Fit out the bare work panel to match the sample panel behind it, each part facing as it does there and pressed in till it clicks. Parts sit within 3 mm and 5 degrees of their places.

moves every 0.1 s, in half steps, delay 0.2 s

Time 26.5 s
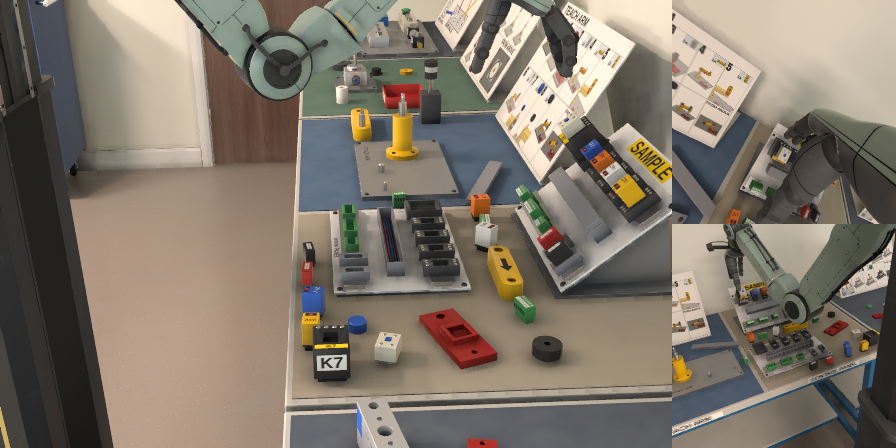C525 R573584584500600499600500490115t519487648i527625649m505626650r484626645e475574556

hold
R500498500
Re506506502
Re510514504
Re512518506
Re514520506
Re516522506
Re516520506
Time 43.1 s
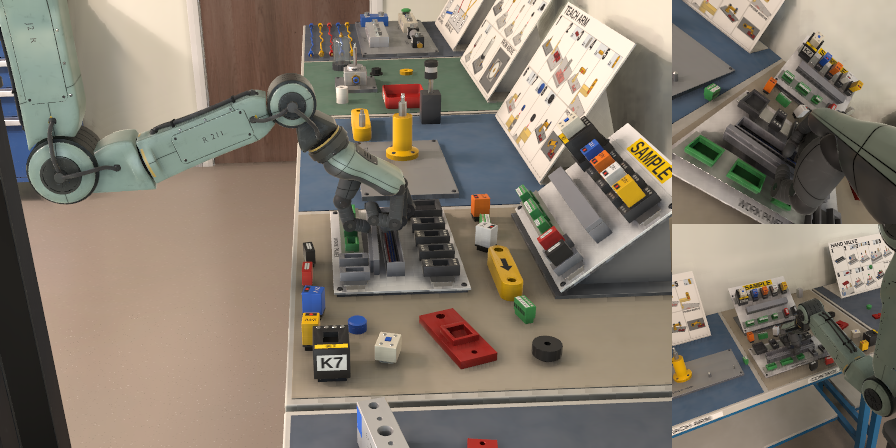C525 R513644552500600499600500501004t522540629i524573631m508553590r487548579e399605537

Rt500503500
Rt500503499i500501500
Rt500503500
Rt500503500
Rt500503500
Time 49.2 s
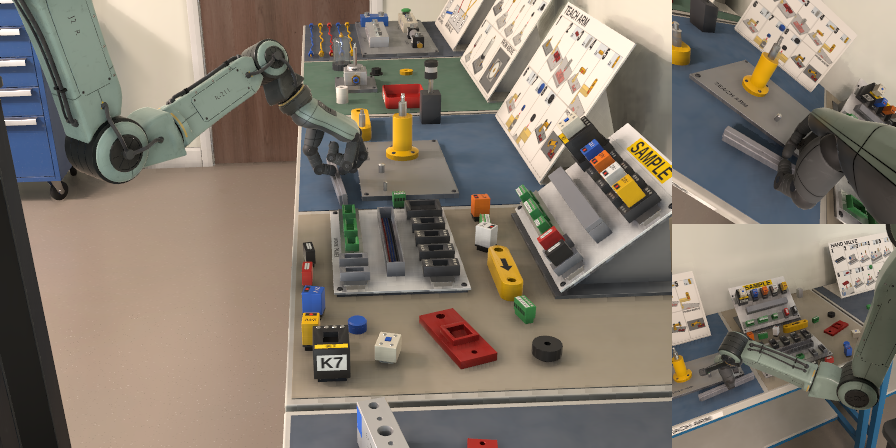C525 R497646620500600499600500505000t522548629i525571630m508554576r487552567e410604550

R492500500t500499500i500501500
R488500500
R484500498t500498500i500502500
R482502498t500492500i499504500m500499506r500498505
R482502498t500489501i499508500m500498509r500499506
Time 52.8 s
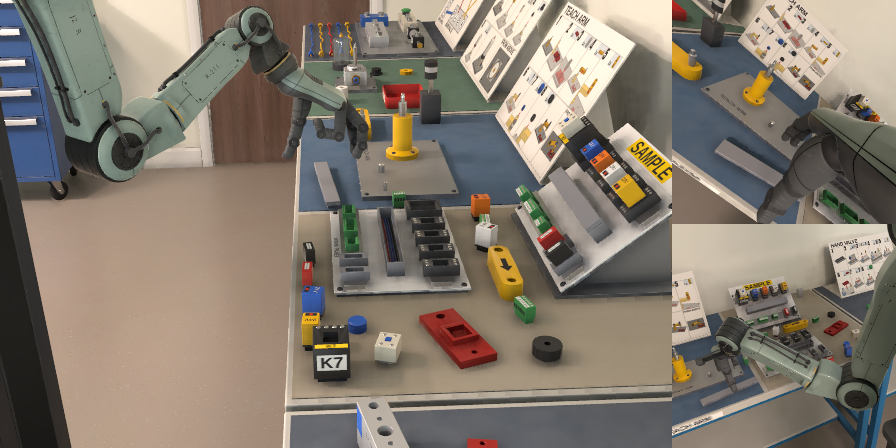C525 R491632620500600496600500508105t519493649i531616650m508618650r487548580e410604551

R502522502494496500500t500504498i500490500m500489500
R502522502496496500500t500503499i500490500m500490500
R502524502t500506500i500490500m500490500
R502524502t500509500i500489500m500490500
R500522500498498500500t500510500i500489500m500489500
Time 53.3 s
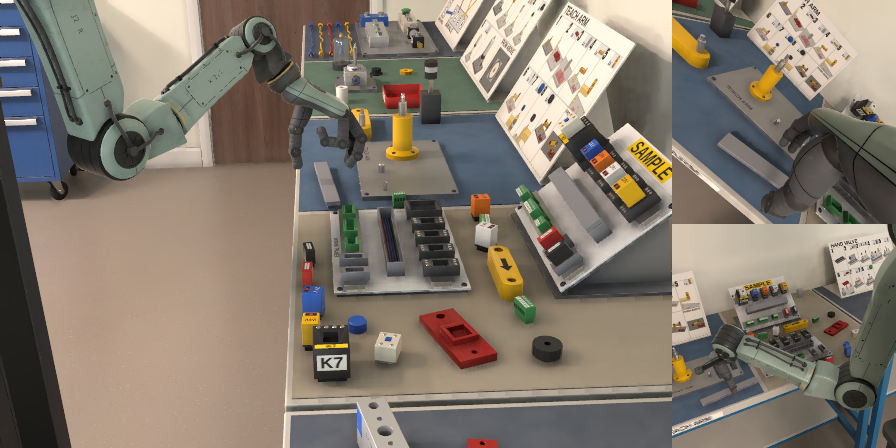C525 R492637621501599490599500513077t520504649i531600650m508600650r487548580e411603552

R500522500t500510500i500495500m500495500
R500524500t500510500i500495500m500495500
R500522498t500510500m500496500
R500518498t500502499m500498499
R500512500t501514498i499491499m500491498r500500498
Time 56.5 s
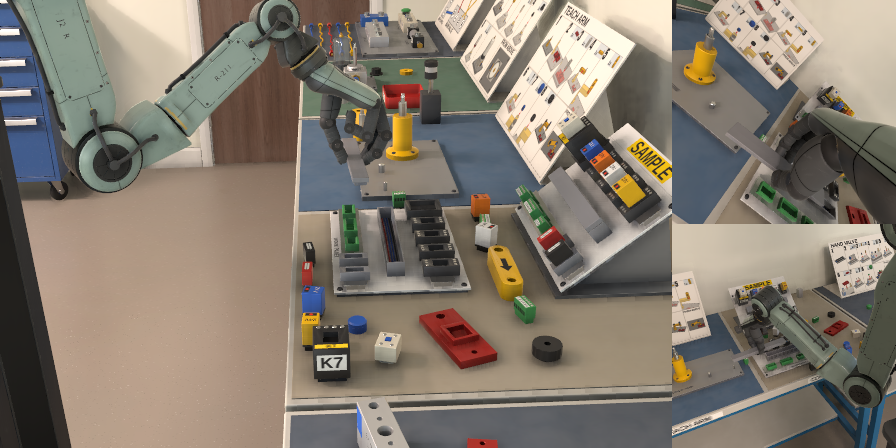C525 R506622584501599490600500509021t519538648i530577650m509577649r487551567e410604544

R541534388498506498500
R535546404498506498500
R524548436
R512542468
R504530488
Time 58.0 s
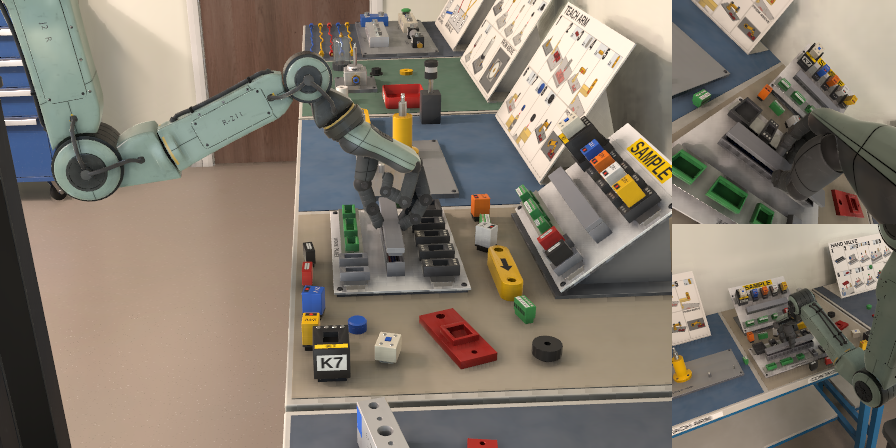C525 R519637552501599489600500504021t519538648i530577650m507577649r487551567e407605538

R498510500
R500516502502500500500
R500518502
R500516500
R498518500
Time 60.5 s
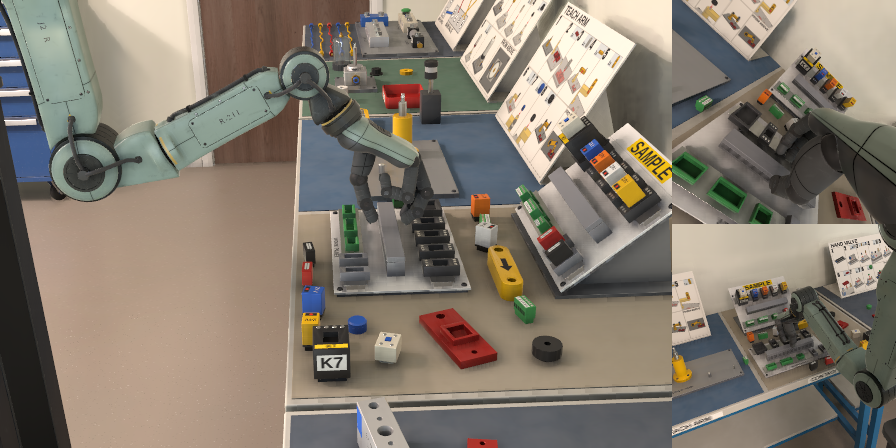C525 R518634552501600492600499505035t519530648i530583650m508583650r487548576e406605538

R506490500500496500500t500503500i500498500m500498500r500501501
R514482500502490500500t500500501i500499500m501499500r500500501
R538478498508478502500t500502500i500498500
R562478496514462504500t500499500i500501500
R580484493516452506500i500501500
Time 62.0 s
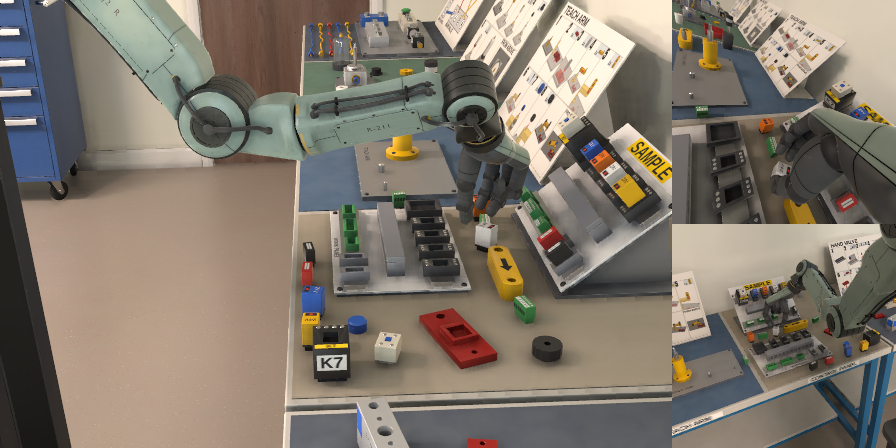C525 R554633551487598512568500573033t519530648i531583650m509582650r487548580e457586529

R508532500
R500522500500498498500
R498514500
R500508500
hold
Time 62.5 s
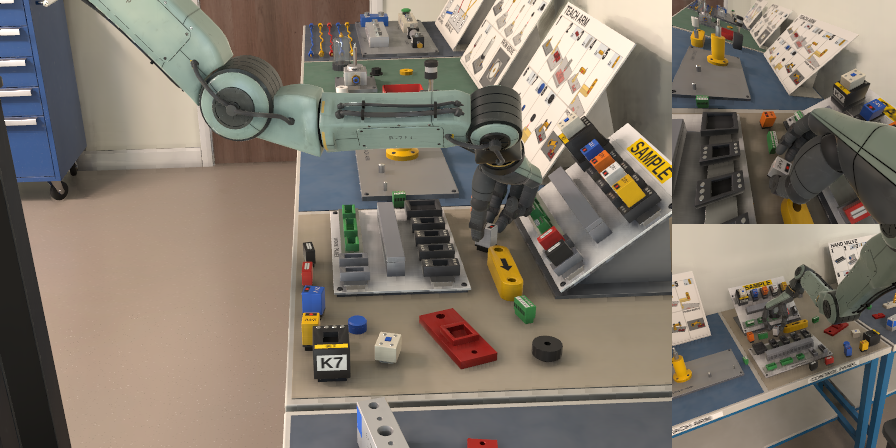C525 R557641551484598513562500578033t519530648i531583650m509582650r487548580e466579528

hold
hold
R498500500
hold
Rt500503500i500496500m500497500
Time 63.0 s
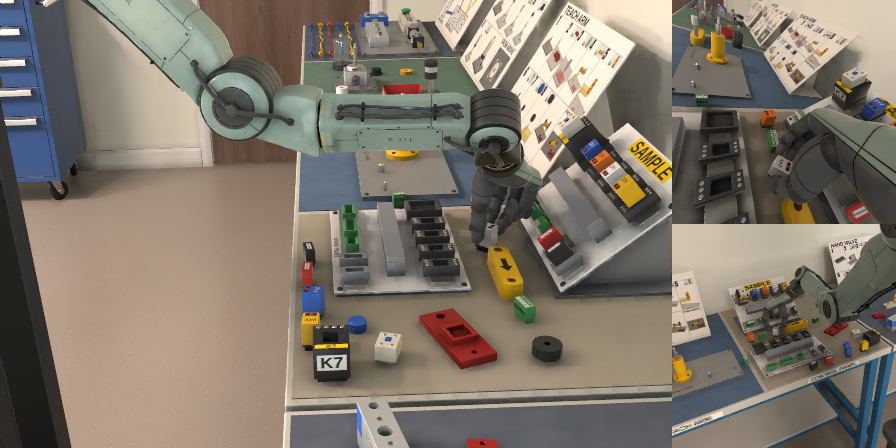C525 R557641551484598513563500578033t519530648i531583650m509582650r487548580e466579528

Rt500506500i500493500m500493500
Rt500509500i500490500m500490500
Rt500509500i500495500m500495500
R500500500t500499500i500494500
Rt501511496i499493498m499494497r500500498
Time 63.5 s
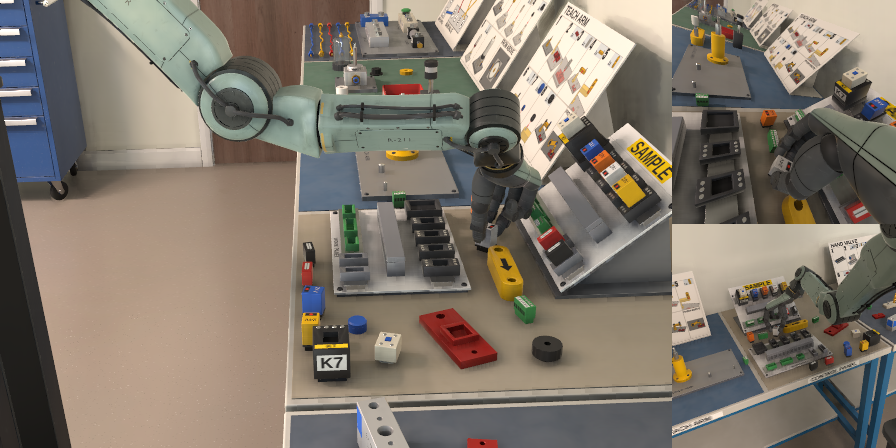C525 R557641551484598513563500578020t519536649i531575650m509575650r487548580e466580528

Rt503526490i497487495m499487494r500500496
Rt505537484i497483493m499483492
R500494500i497483493r500500496
R500480500500502500500i497481493m498482492r500500497
R496468496500510500500r500500497
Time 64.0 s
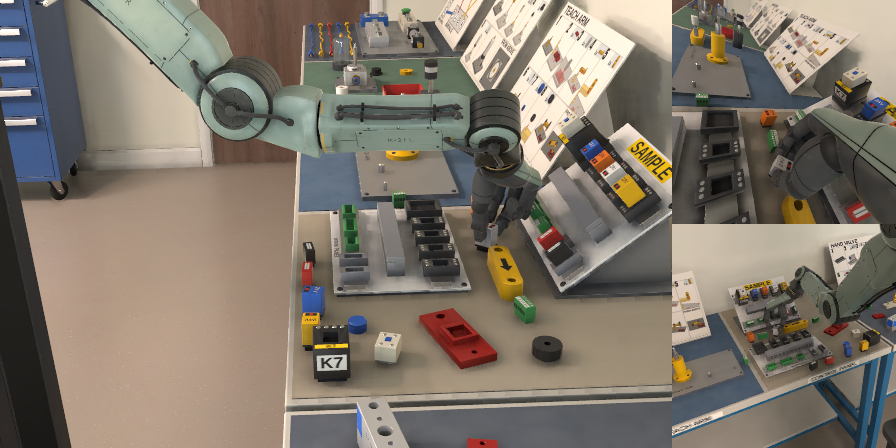C525 R557641551484598513563500578016t519539648i531573650m509573649r487548576e466580528

R492458494500524500500r500501497
R488454492500536500500
R484460490500546502500t504533487i497481493r500501497
R480470488500554502500
R480476488500560500500t504531487i498482493m499483492r500501497
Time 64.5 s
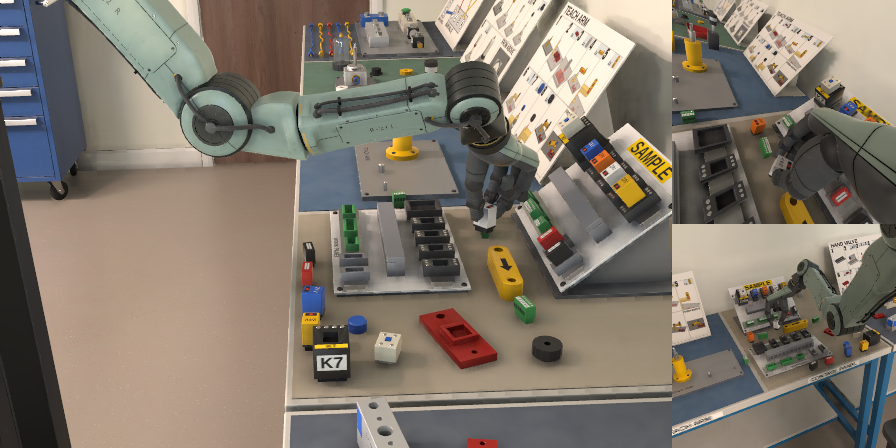C525 R555631550488598516578500563016t519539648i530573650m508573649r487549571e459585528

R478482490500562500500t504531488i498483494m499484493
R478486490500562500500t503530488m500485493r500502498
R478488488500562500500i497484494
R478492488500564500500t503530489
R478494488498564502500
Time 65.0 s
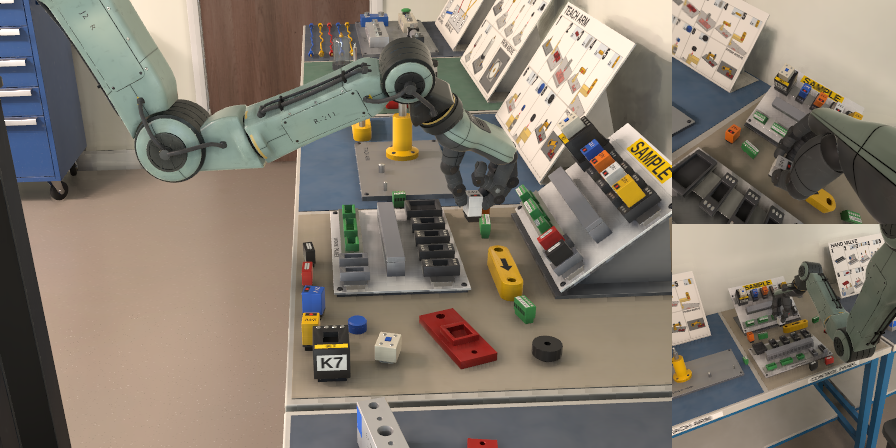C525 R550625546498598521600500509016t519538648i531573650m508573649r487551567e441596533

R478496490498562502500
R480498490498562500500
R480500490498562500500
R478502490498564502500t503529489i498485494
R478502492498564502500
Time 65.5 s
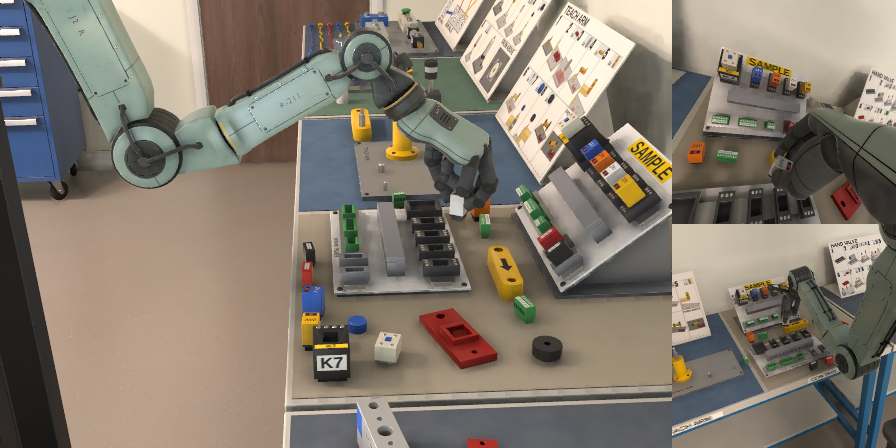C525 R545624543511598518587500451016t519538648i531573650m509573649r487552567e430600538

R480504492500562502500
R482508490500562502500
R480510490498562502500t503530488
R482514492498560502500
R484518494498554502500
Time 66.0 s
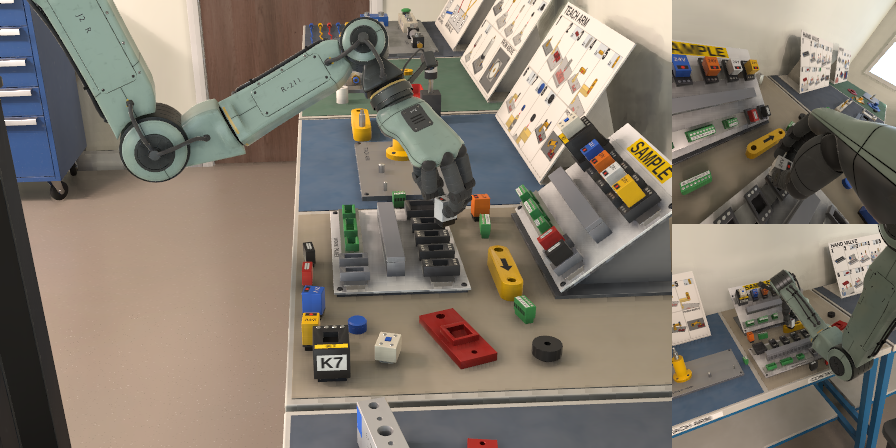C525 R539625539519598510543501410016t519538648i531573650m509573649r487552567e430600543

R488520494498540504500
R494518496500526502500
R496516498500514502500
R498512500500506502500
R500508500
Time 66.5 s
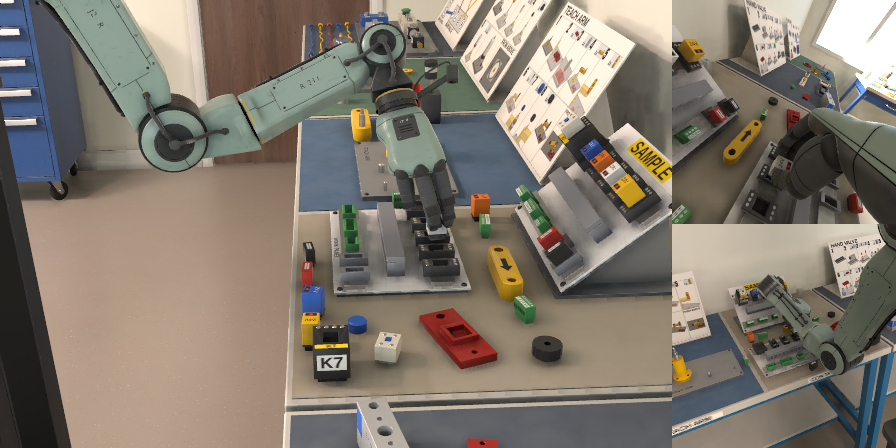C525 R535630537520598501505500400016t519538648i531573650m509573649r487552567e436597546

R500506500
hold
hold
hold
R502504498498504502500t504531488i497484494
R502508498496506502500
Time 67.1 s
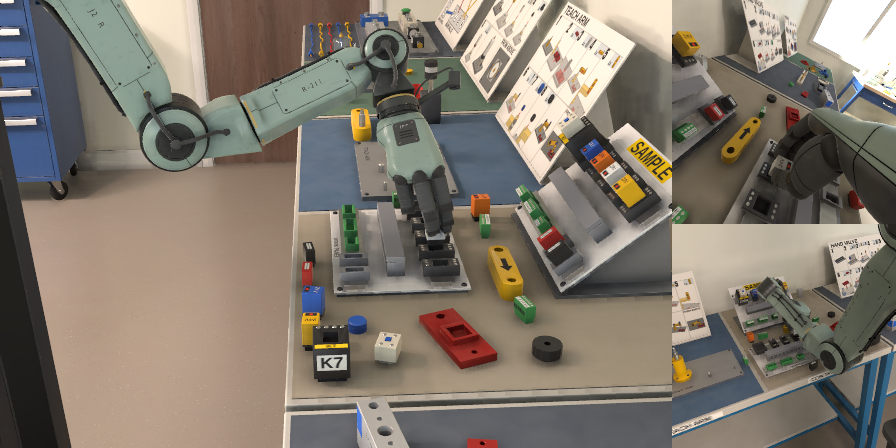C525 R535631537520598501504500400016t519538648i531573650m509573649r487552567e437597547

R502510498498504502500
R500510498
R498514500
R498520500
R498524500
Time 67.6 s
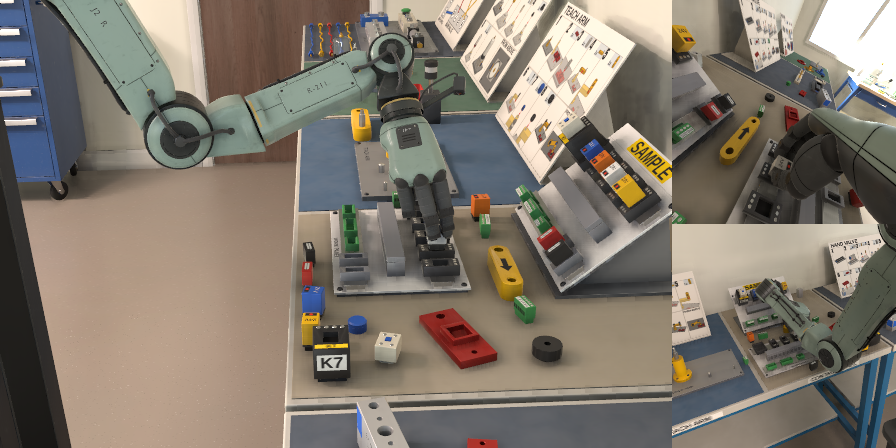C525 R535633536518598499501499400016t519538648i531573650m509573649r487552567e438597547

R498526500
R498522500
R498520500t504532487m498484493
R500512500
R500506500
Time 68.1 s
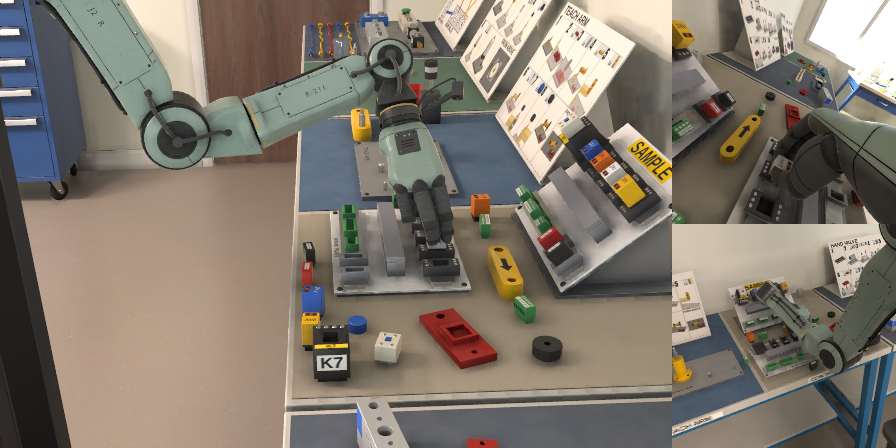C525 R535635536519598499501499400016t520538648i531573650m509573649r487552567e438597547

hold
R498506500
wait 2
R498504500t502517495i499491498m499492497
Rt501500500i500499500m500499500
R500502500t500499500i500501500m500501500
R500498500
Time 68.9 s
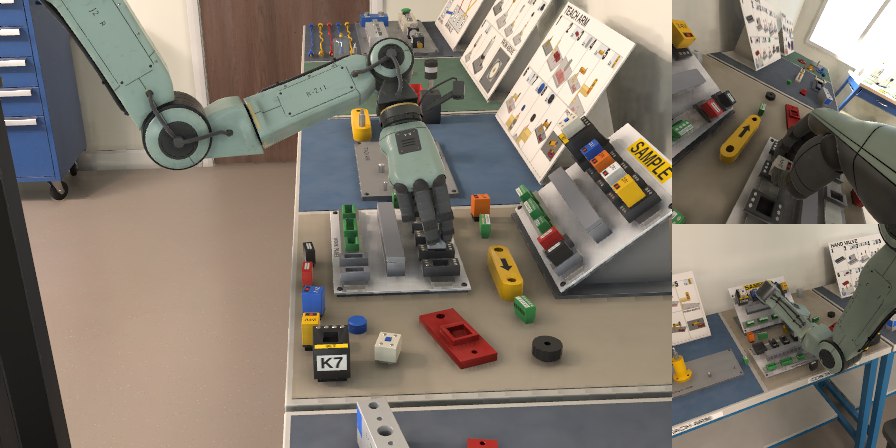C525 R535635536519598499501499400017t520538648i531573650m508573650r487552567e438597547

R500486502t500500499i500501500m500501500
R500470500
R500448500500490498500t500496500i500505500m500505500r500500501
R498436500500482500500t500495500m500506499r500498505
R498450498500482500500t500497501m500504500r500499506
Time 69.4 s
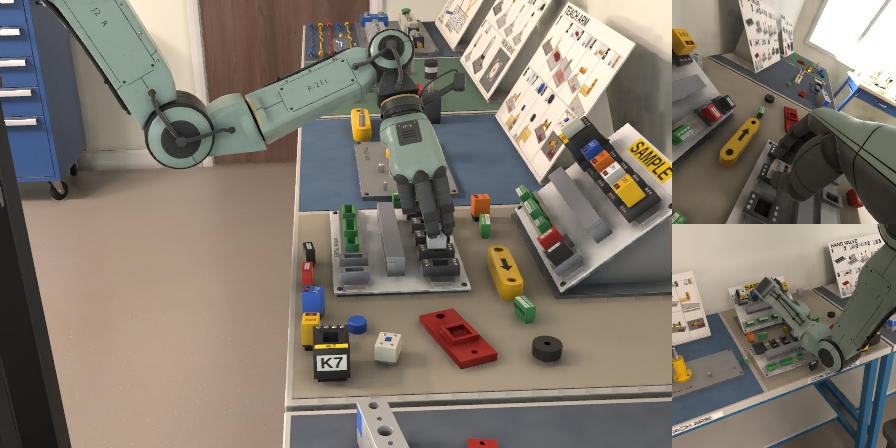C525 R535630536518598499502499400021t520536648i531576650m508576650r487552567e438597547

R500470498500486500500r500499506
R500488500r500499506
R502498500500498500500r500498505
Rr500499504
R500500500
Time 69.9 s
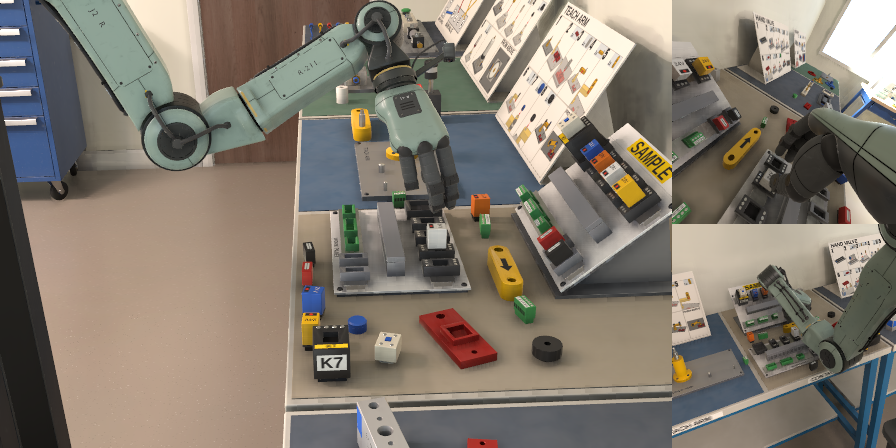C525 R535620536519598501514499401030t519532649i531580650m508581650r487549576e438597546

Ri500501500
Rt500495501i499507501m499496497
Rt499482503i496521503m498481483
Rt500468502i493534501m499475464
Rt501465498i494533497m501480453
Rt501474496i493522495m501492462
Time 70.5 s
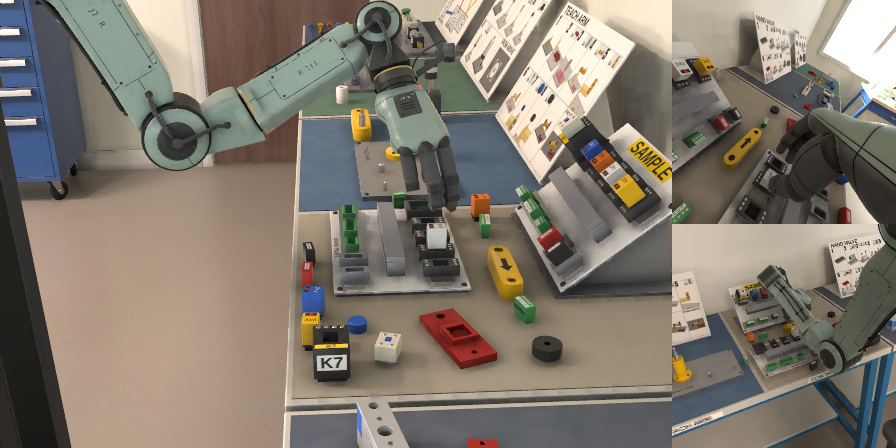C525 R535621536519598502514499401037t519525650i530590652m507572644r487549579e438597546

Ri495509497m501497482
Rm500499493
Rm500500496
R498500500t500505501i500499500m500501497
R488500498t500509501i500496501
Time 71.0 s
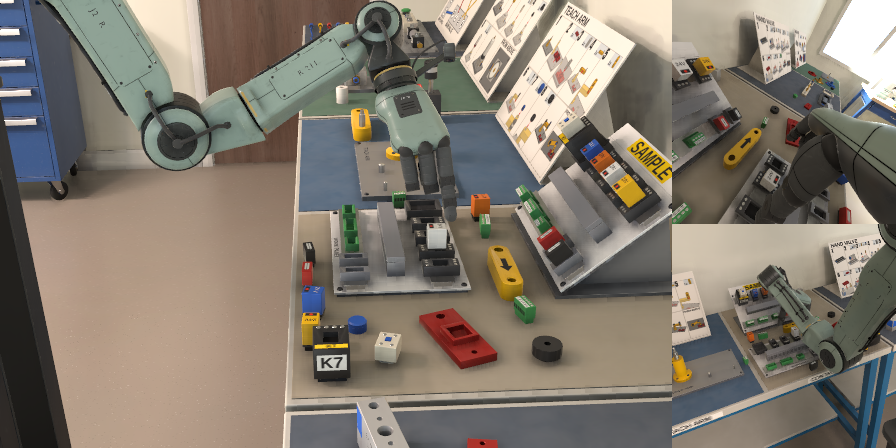C525 R535620536519598501514499401081t520488648i520625649m508552592r487549579e438597546

R472502494t500511501i500493501
R448502486500502500500t500511500i500491501
R426504481500504500500t500510500i500490501
R412508479500506500500t499510500i499490500
R406512479500508500500t499510500i499490500
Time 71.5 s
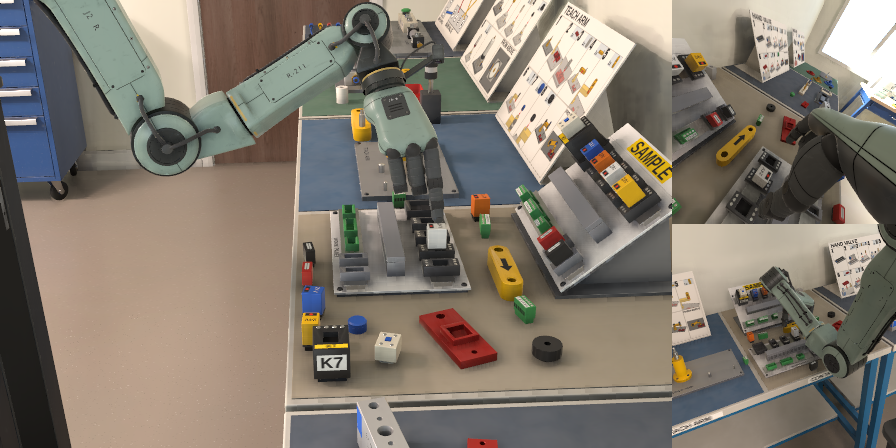C525 R529621535519598501514499401066t520500649i520616650m508552589r487549579e432599545

R406516479502510500500t500511500i500490500
R408522479502510500500t500510500i500490500
R410530479500510500500t500509500i500489500
R414538481500510502500t500501500i500494500
R426552483500508502500t500507499i501491499m500500499r500500499
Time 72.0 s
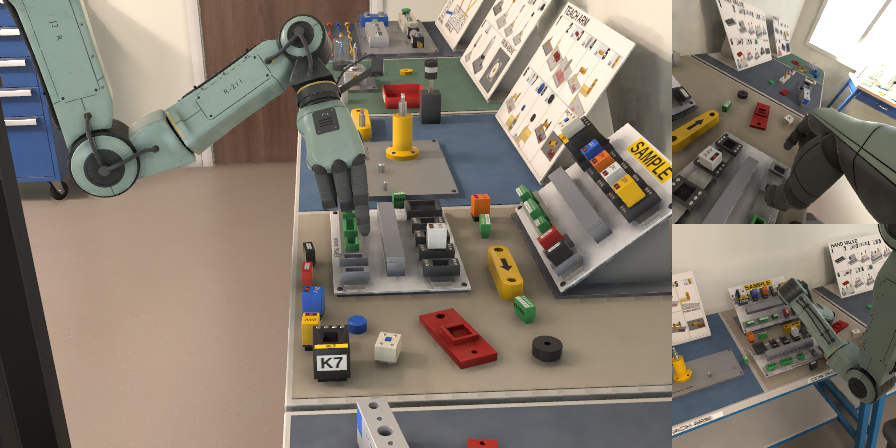C525 R504624528520598501506500400041t519516649i519600650m508552589r487549579e409605539

R442564486500508500500t500499500i500498500m500500501r500500501
R466560492t500502500i500497500m500500501
R488546498t501508499i501491499m500500499r500499500
R500530500t502521496i503479496m500500496r500500496
R502518500t500499500i500501500m500500501r500499500
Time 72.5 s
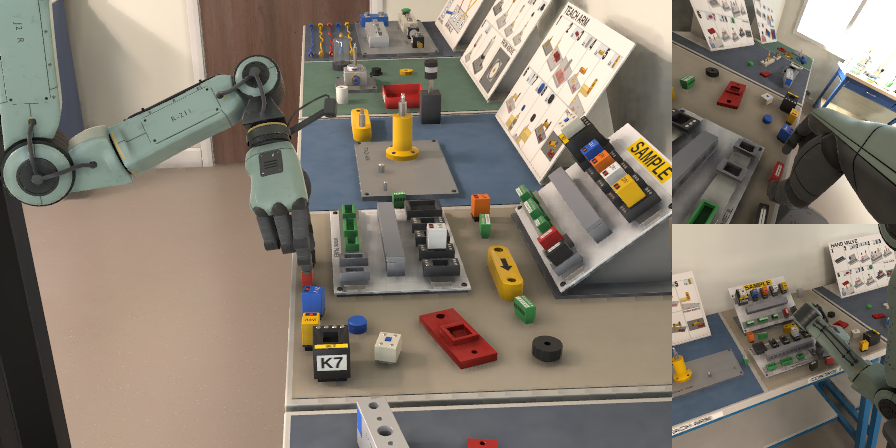C525 R486639524520598500499500400032t519521649i520591650m508552590r487549580e389605534

R500510500i498509501m500500502r500500502
Rt499489502i498511502
R500502500t500496501i499504501
hold
Rt500501500
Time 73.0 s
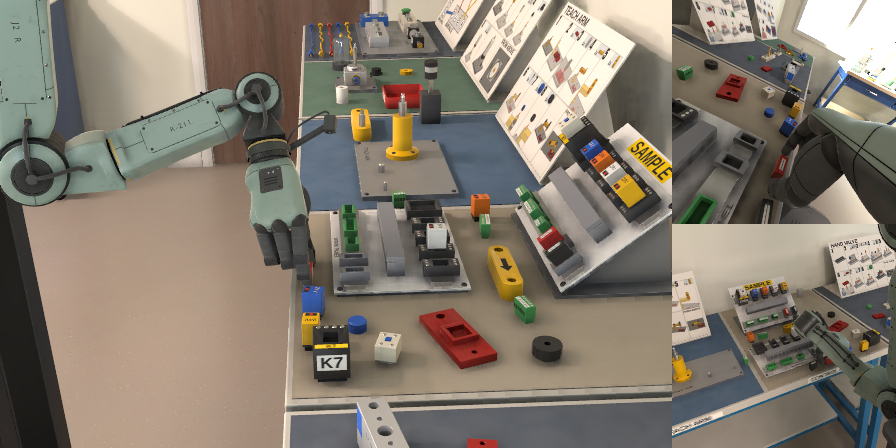C525 R486644524520598500499500400029t519523649i520589650m508552590r487548580e388605534

hold
Rt500504500i500497500
Rt500507500i500493500
R502500500t500510500i501490500
Rt500511500i501489500
Rt500504500
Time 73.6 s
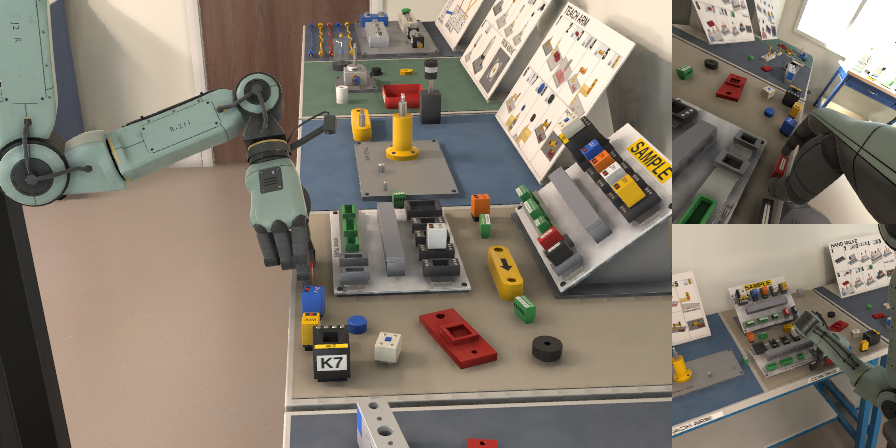C525 R486644524520598500499500400023t520527649i520586650m508552590r487548580e388605534

Ri500497499
Rt501511496i502487496m500500498r500500498
Rt502523493i503478493m500499496r500500496
R500498500t503530490i505472490
R500488500i505471489m500500496r500500496
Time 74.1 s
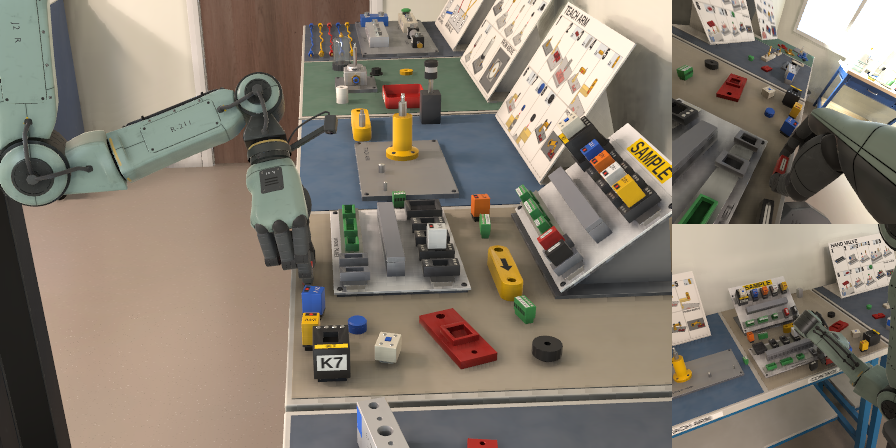C525 R486644524520598500499500400014t520532649i521578650m508552588r487548579e388605534

R504476500500496500500t503530490i505471489m500500496r500500497
R518464500500480500500m500500496r500500497
R534458502500464500500m500500496r500501497
R542464504500452500500
R546472504500444500500t504530490m500500496r500501497
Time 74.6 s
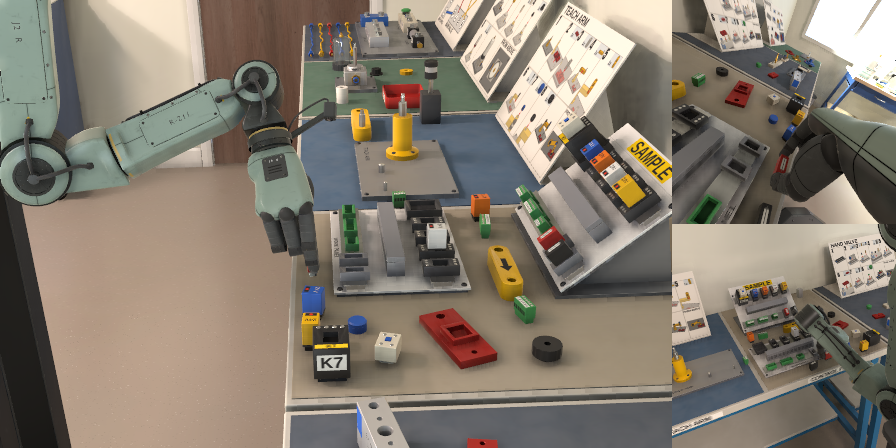C525 R489638524520598502510500400012t519534648i521578650m508552582r487548573e388605534

R544480506500440500500
R538486506500440498500m500501497r500501497
R532490508500440498500
R526492508500440498500
R522494508502438498500t504529490m500501499r500501499
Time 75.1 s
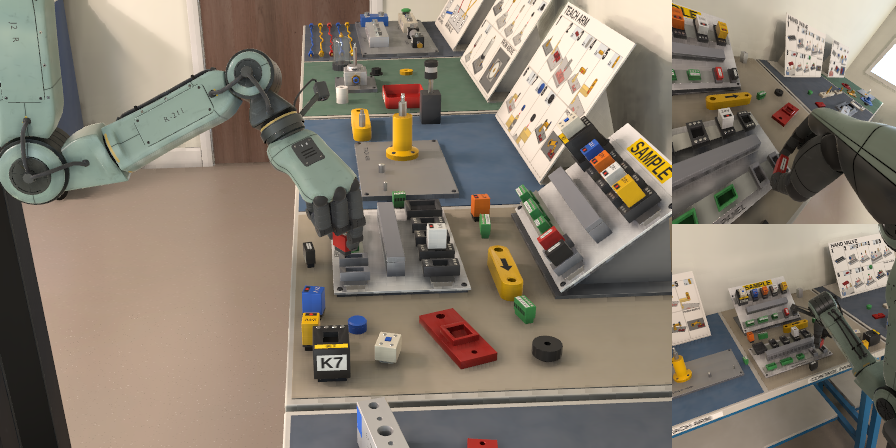C525 R500632527515598512560501420013t519534648i521578650m508553577r487550569e388605536

R516498508502438498500
R510500510502440498500
R506502512502442498500
R500506512500444498500
R496508510500452498500
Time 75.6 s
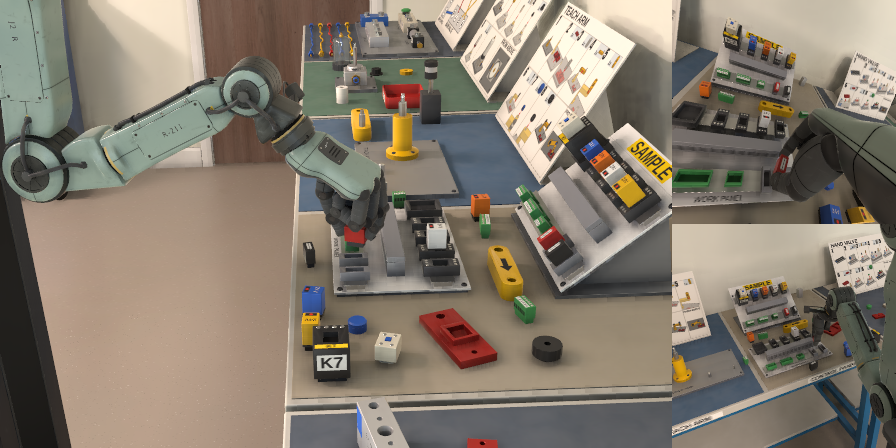C525 R505631530506598519594501467013t519534648i521578650m508554576r487551567e391605538

R496510506502466500500
R496510504502478500500
R498510502500488500500
R498508502500494502500
R498506502
